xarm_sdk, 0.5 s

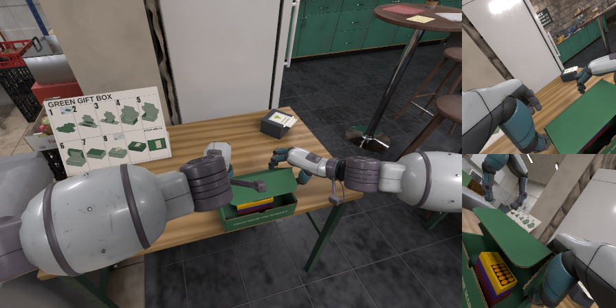R 641 -125 901, 43 27 -86, 73 46 51, 57, tips 22 20 153, 30 97 154, 6 96 154. L 599 89 1003, 27 -9 -96, -94 21 -29, 57, tips 21 -19 153, 30 -96 155, 6 -97 154. Base. Camera 159 186 1505, 71 -20 -68, -28 -96 -1
right.set_servo_cartesian([640.9, -125.3, 901.4, 149.7, 0.0, 122.1])
right.set_gripper_position(404)
right.move_thumb(21.9, 19.6, 153.1)
right.move_index(30.3, 96.8, 154.4)
right.move_middle(5.8, 96.3, 154.4)
left.set_servo_cartesian([599.1, 89.3, 1003.3, -163.4, -1.6, -103.1])
left.set_gripper_position(410)
left.move_thumb(21.1, -18.9, 153.4)
left.move_index(29.9, -96.3, 154.9)
left.move_middle(5.8, -97.0, 154.2)
base.move(0.0, 0.0, 0.0)

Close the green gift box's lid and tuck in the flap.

right.set_servo_cartesian([640.6, -124.8, 899.6, 149.6, 0.0, 122.2])
right.set_gripper_position(409)
right.move_thumb(21.7, 17.4, 153.5)
right.move_index(29.9, 94.4, 154.8)
right.move_middle(5.8, 96.5, 154.5)
left.set_servo_cartesian([571.9, -11.4, 994.6, -158.9, 0.2, -99.2])
left.set_gripper_position(407)
left.move_thumb(21.0, -18.9, 153.4)
left.move_middle(5.0, -96.9, 154.7)
base.move(0.1, 0.0, 0.0)
